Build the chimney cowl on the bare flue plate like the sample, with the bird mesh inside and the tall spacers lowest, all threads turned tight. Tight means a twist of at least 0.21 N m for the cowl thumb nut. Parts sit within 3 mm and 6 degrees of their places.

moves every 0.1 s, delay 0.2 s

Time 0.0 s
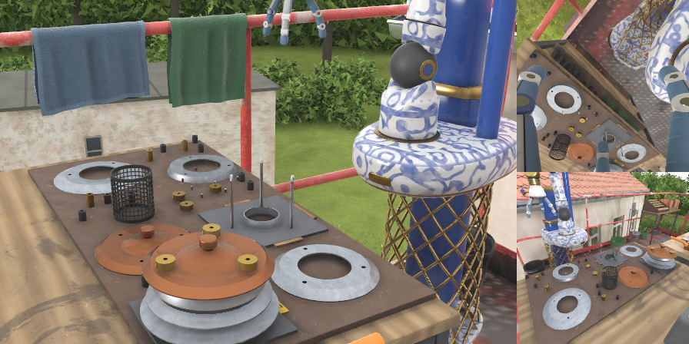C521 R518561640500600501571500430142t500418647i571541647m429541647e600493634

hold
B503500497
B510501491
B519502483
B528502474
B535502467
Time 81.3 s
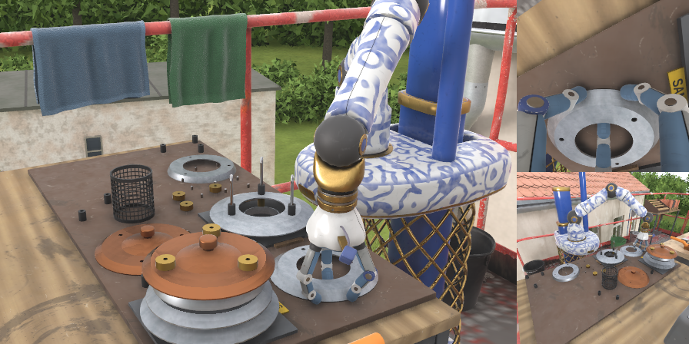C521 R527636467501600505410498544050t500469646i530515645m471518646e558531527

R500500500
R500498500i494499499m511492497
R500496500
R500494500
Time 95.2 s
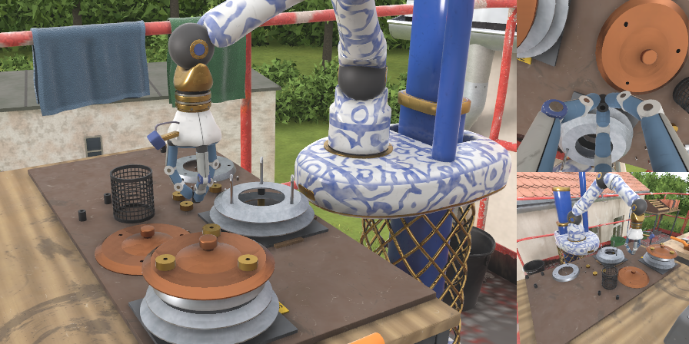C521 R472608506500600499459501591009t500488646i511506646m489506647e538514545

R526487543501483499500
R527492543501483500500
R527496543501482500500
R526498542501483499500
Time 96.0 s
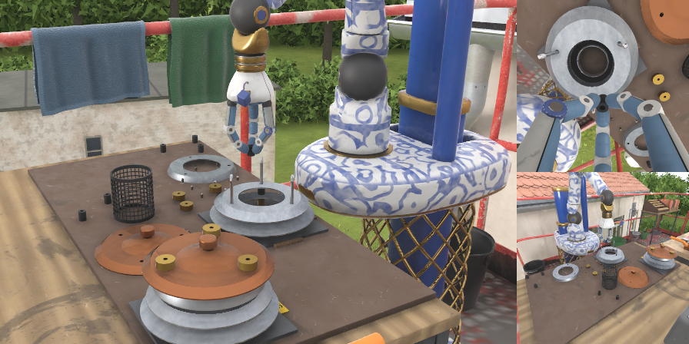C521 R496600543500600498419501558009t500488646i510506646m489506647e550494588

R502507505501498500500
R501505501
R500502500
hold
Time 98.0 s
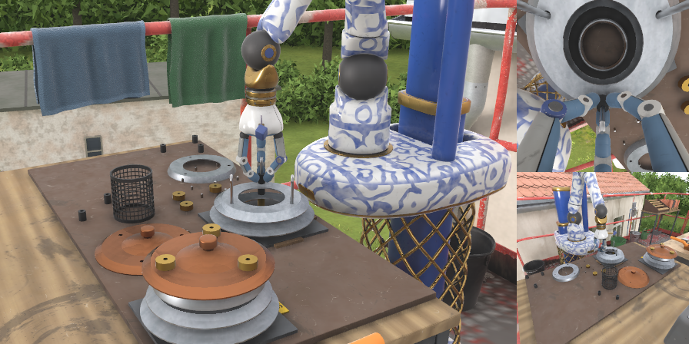C521 R499618549500600499414500551012t500486647i512507646m488507647e548495577

Rt500495500i505503500m495503500
Rt500494501i506503501m494503500
Rt500495501
Rt500497500
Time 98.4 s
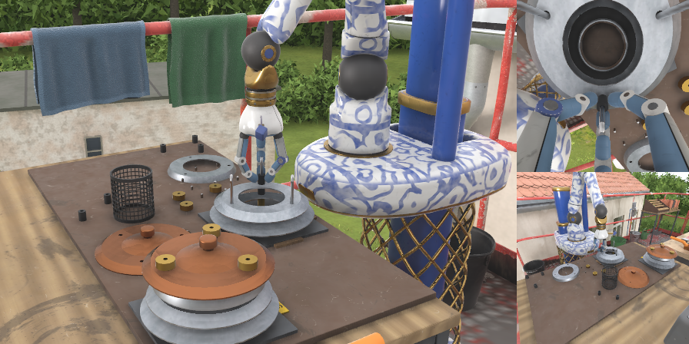C521 R499618549500600499414501551019t500482646i515509646m484509647e548495577

R500497500t500497500i503502500m498501500
R500491500
R500482500i502501500
R499471500
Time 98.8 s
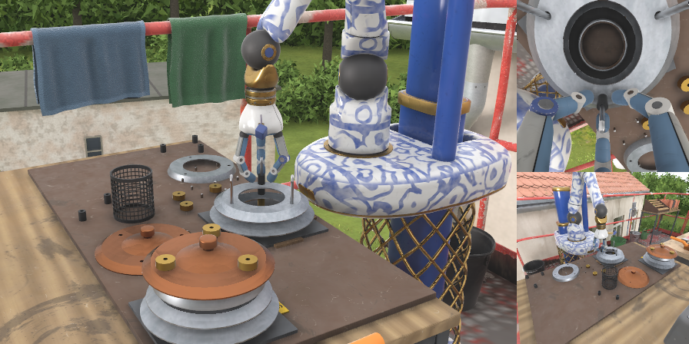C521 R499618549500600499414500551027t500478647i518511646m481511647e548495578

R493468501500502500500
R483477503501506500500
R470488504501510499500
R458497504500514499500
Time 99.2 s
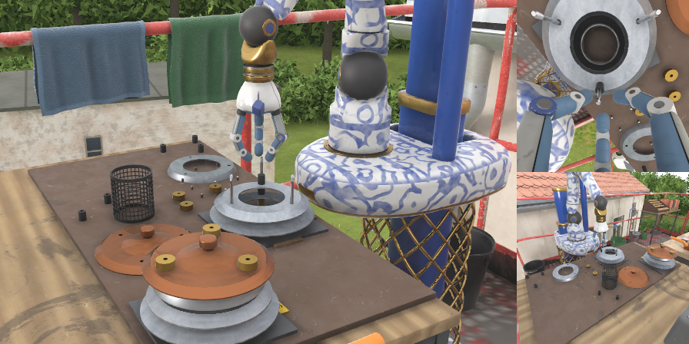C521 R497605550500600498415501553030t500477647i520512646m480512647e550493589

R451501504500517500500
R448503505501518501500
R448503506501518501500
R448503506500518501500
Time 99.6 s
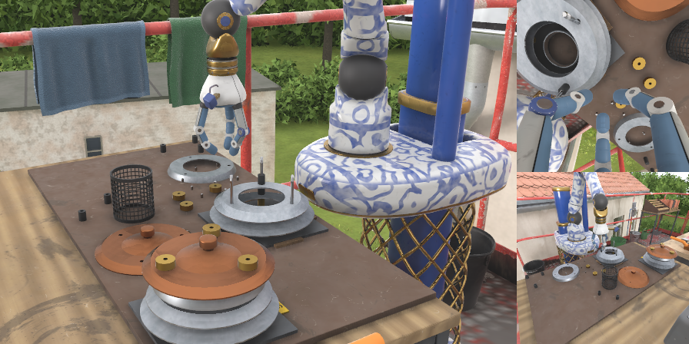C521 R478604552501600499429501571030t500477647i520512646m480512647e545496576

R447503506500518501500
R447504505500518501500
R447504505500517501500
R448503506500517501500
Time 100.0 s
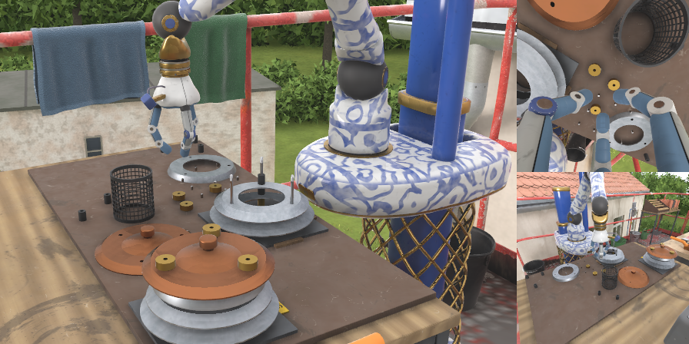C521 R458606554501600500448501586030t500477647i520512646m480512647e530506561

R449504506500518501500
R451508505500517501500
R456514504500515501500
R466524503500512501500
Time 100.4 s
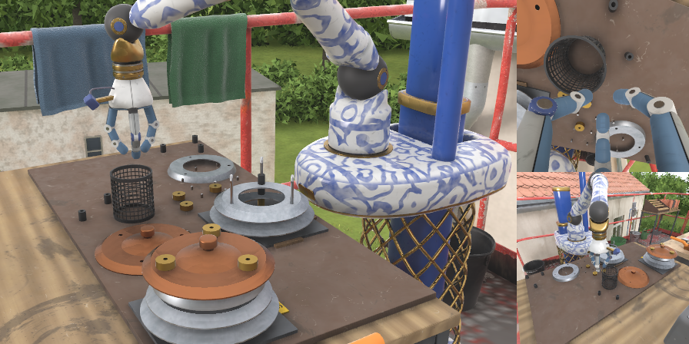C521 R432608557501600500476500597030t500477647i520512646m480512647e512519555

R477531502500508502500e479527498
R488532501e488520495
R496528500
R499520500
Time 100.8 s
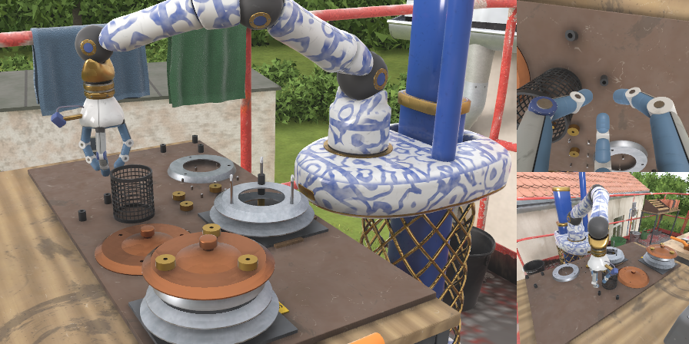C521 R419620559501600500491500600030t500477647i520512646m480512647e498534555

R500511499
R501504499
hold
hold
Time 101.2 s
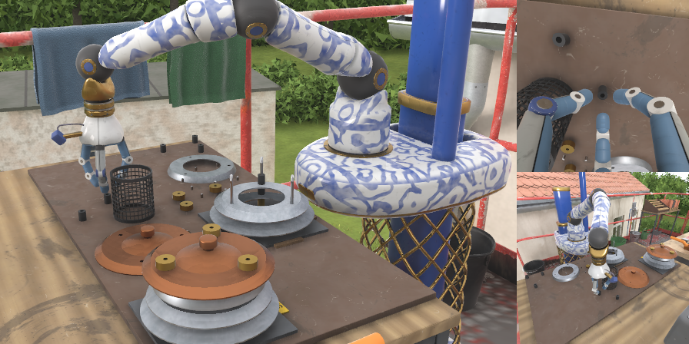C521 R418627559500600500492500600030t500477647i520512646m480512647e496538554

R500504501t500502500i499499500m501499500
R500509501t500503499i498499499m503498499
R499512500t500507498i492496497m508495497
R500512500t500504500i497498500m504498500
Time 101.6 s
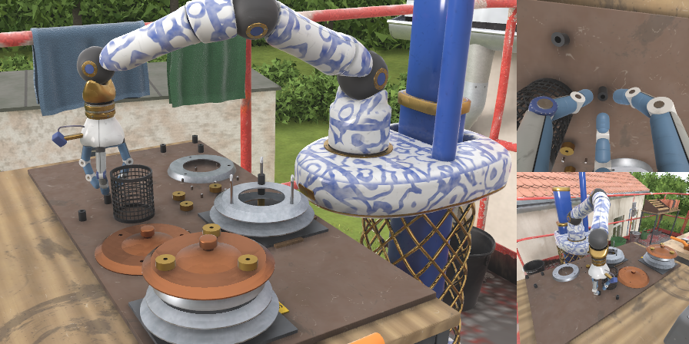C521 R418629559500600500491500600029t500478647i520511646m480511647e496538554

R500510500t500503501i498499501
R500506500t500502501i499499502m501499502
Rt500504501i497498501m503498501
Rt500505500i496498500m504498500
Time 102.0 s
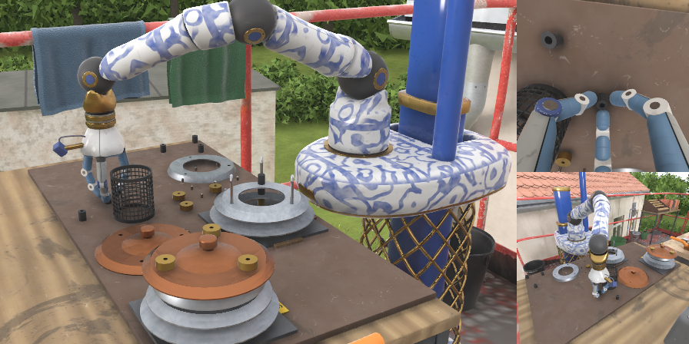C521 R418634559500600500492500600019t500483646i516509646m485509646e495540554

R500500500t500505500i495497500m505497500
Ri495497500m505497500
Rt500503499i498498499m503498498
R500499500t500508496i492495495m509494494
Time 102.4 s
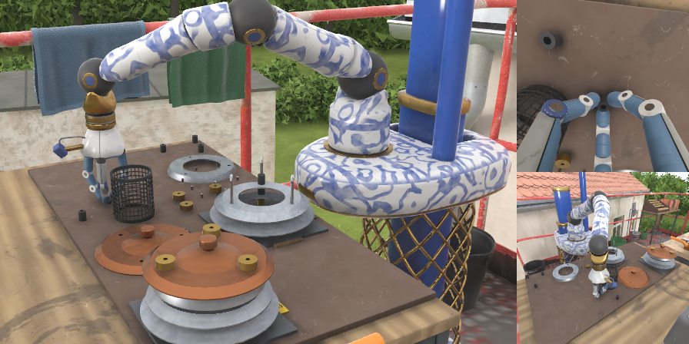C521 R418634559500600500491500600012t500487647i512507647m488507648e495541554

R500494500t500513493i486492491m515491490
R500488500t500514492i484491489m517490489
R501487500t500513493
R500489500t500508496i490495494m512493493
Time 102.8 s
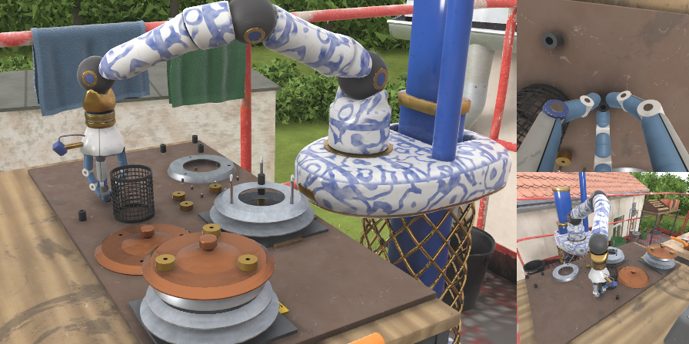C521 R418633559500600500491500600009t500488647i511506646m489507647e495540554

R500494500
Ri490495495
hold
hold
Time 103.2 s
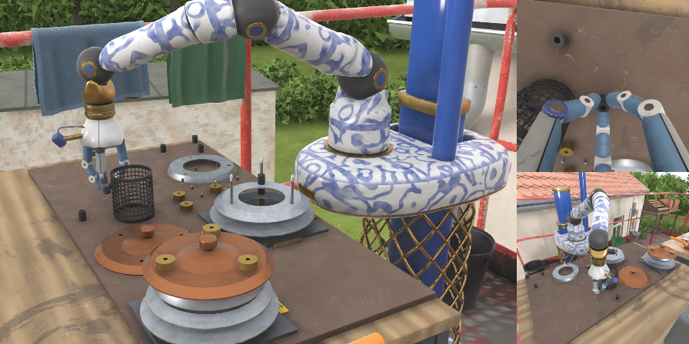C521 R418629559500600500491500600009t500488646i511506646m489507647e496538554

R500492500
R501482500
R505468499500499500500
R511458497500498499500
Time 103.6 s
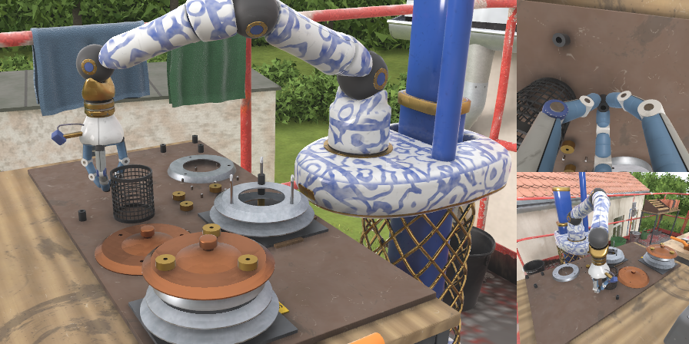C521 R418626559500600500491500600009t500488646i511506646m489507647e496537554

R521460494500495499500t500509495i489495494m512492492
R530469490500491500500t500511495i487494493m514491491e531472495
R541481486500488500500t500512494i485493492m515490490e537471493
R548491483500486499500i485492491m516489490e541471496
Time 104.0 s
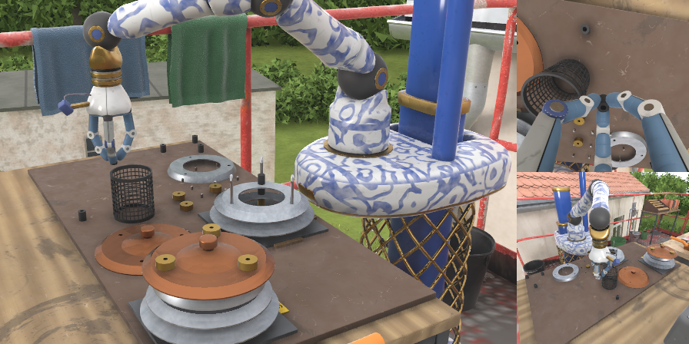C521 R425610557500600500485500599009t500488646i511507646m489507646e503528555

R552495482500485499500
R552496482500485499500
R552496482500485499500
R552497482500485499500
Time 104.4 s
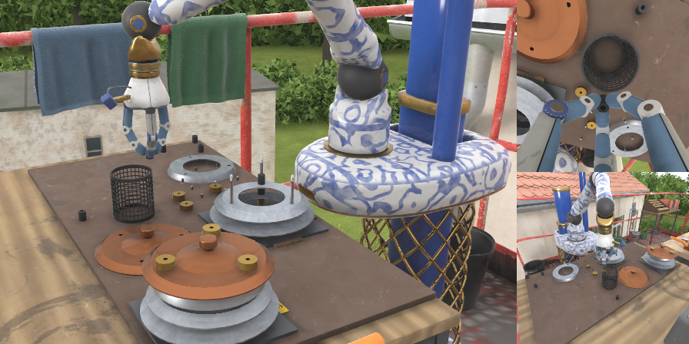C521 R446605549499600500465500594009t500489646i511506646m488506647e521515554

R553497482500485499500
R552496482501485499500
R551496482501485499500
R552496482500485499500
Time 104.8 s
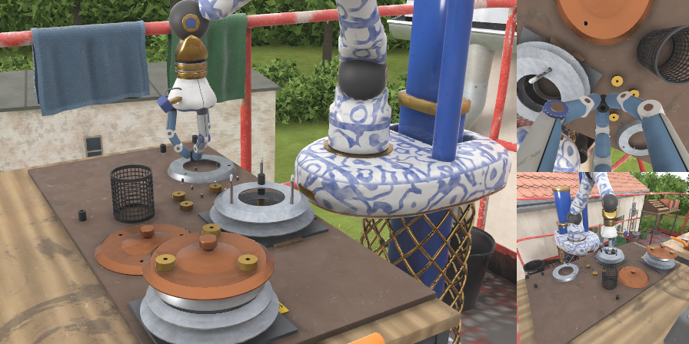C521 R469603541499600499444500583009t500489646i511506646m488506647e538504560

R552496482500485499500
R551496482500486499500
R550496483500486499500
R547496484500486500500
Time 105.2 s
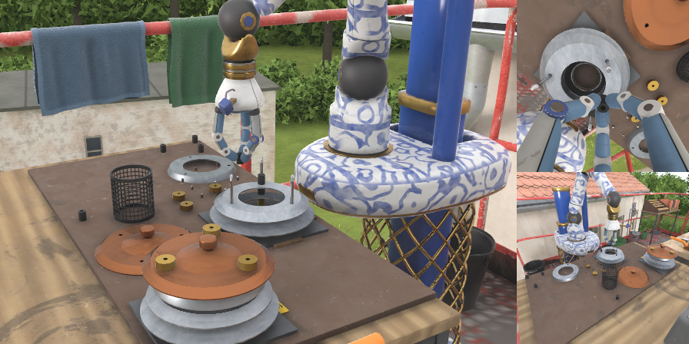C521 R489602533499600500429500570009t500489646i511506646m488506647e550497571

R539498487500489500500t500512493i486493492m517490489
R529500490500492499500
R516504494500495499500
R507508498
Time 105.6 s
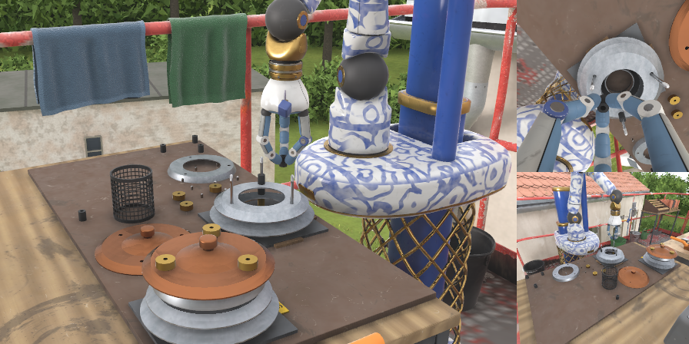C521 R511600526499600500415499553009t500489646i511506646m488506647e554494581

R502506499
hold
hold
hold
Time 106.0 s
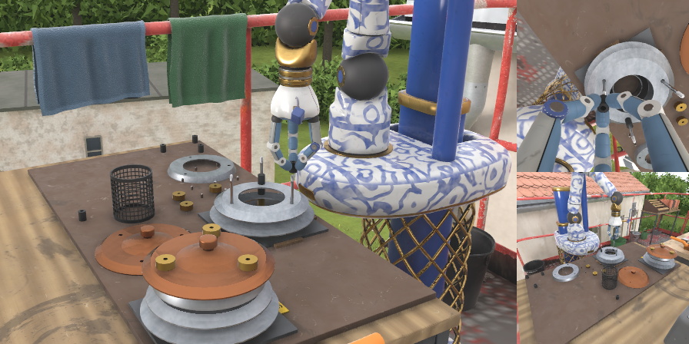C521 R514603524500600500414500551009t500489646i511507646m488506647e554494580

hold
R499501500
R499502500
R500503500e504501494
R500505500e504501493
R500507500
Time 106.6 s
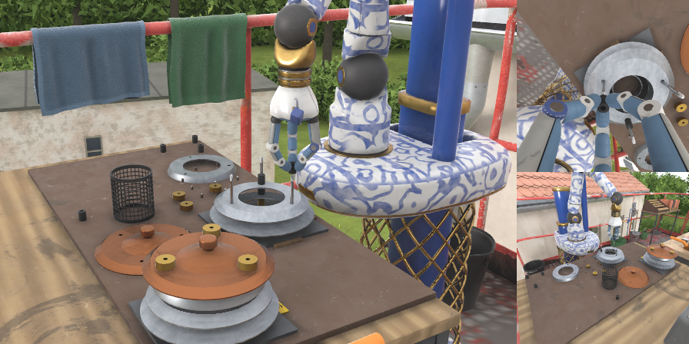C521 R514603524500600500414500551009t500489646i511507646m488506647e554494580

R499510500
R500516500
R500522500
R500523500
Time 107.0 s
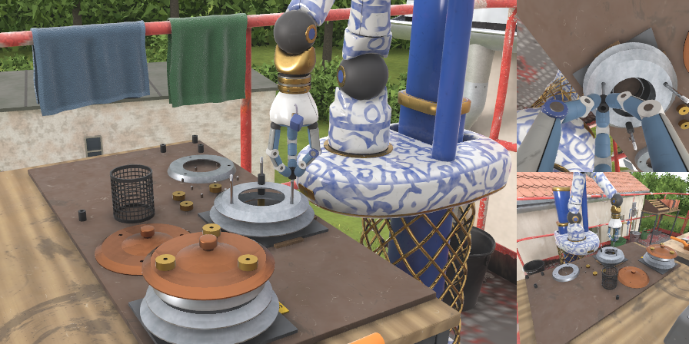C521 R514606524500600500414500551009t500489646i511507646m488506647e556495576

R500520500t500509496i489495494m514493492
R500514500t500503499i496498499m505497498
R500509499t500499500i501500500m499500500
Ri501500500m499500500
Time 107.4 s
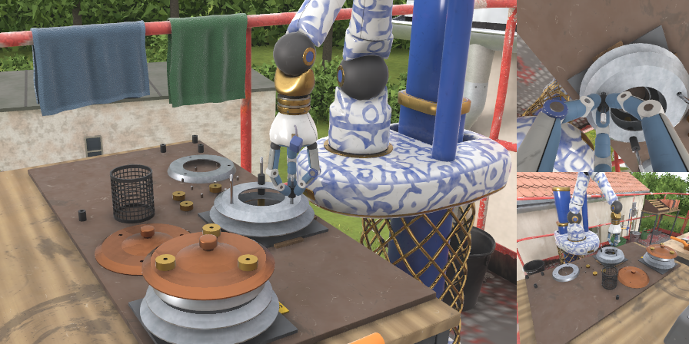C521 R514615524500600500414500551009t500489646i511507646m488506647e556498568

Rt500498499i501501499m499501499
Rt500498499i502501499m498501499
Rt500494500i505503500m495503500
Rt500493501i506503501m494503500
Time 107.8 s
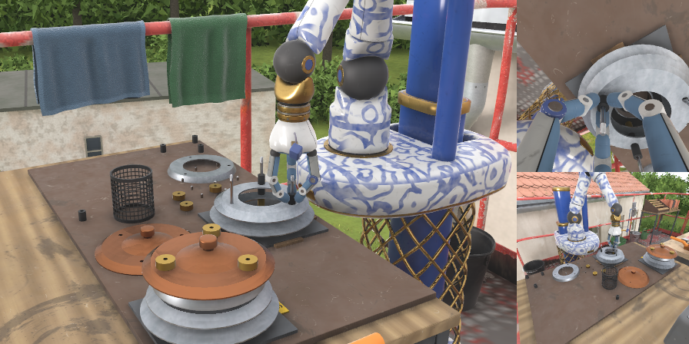C521 R514619524500600500414500551013t500487646i512507646m486507647e556499566

Rm496503500
Rt500497500
R500499500t500497500i502501500m499501500
R500493501i502501500m499501500
